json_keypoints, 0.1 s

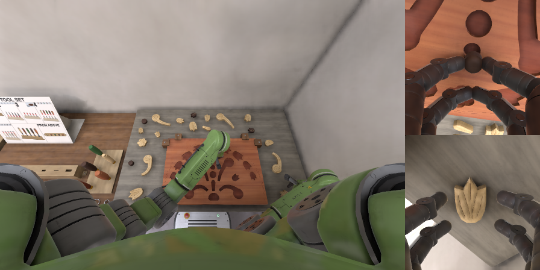R 215 -428 44, 0 0 -100, 76 -65 0, 52, tips 18 -34 147, 18 34 146, -18 34 146, -18 -34 146. L 407 -52 70, 16 4 -99, -20 98 0, 15, tips 18 16 146, 18 -15 146, -18 -5 143, -18 5 143. Base. Head 0 60. Camera 98 -2 838, 50 0 -87, 0 -100 0
{"right": {"points": [215.5, -428.3, 164.5, 187.9, -404.4, 44.6, 242.8, -451.0, 44.3], "thumb": [18.4, -34.4, 146.7], "index": [18.4, 33.6, 146.3], "middle": [-18.4, 33.6, 146.3], "ring": [-18.4, -33.6, 146.4]}, "left": {"points": [388.0, -56.4, 188.7, 403.4, -35.0, 70.4, 410.3, -69.0, 70.3], "thumb": [18.4, 15.8, 146.0], "index": [18.4, -14.8, 146.1], "middle": [-18.4, -5.5, 142.9], "ring": [-18.4, 5.3, 142.9]}, "base": [0.0, 0.0, 0.000], "head": [-0.001, 1.052]}

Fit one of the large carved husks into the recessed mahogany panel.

{"right": {"points": [215.5, -427.9, 164.7, 187.8, -404.1, 44.8, 243.0, -450.8, 44.5], "index": [18.4, 34.0, 146.4], "middle": [-18.4, 33.9, 146.4], "ring": [-18.4, -33.9, 146.4]}, "left": {"points": [386.1, -59.0, 188.2, 403.1, -45.3, 69.8, 407.1, -65.4, 69.8], "thumb": [18.4, -0.7, 139.0], "index": [18.4, 9.8, 134.4], "middle": [-18.4, 8.5, 135.0], "ring": [-18.4, -8.9, 135.3]}, "base": [0.1, 0.0, 0.000]}
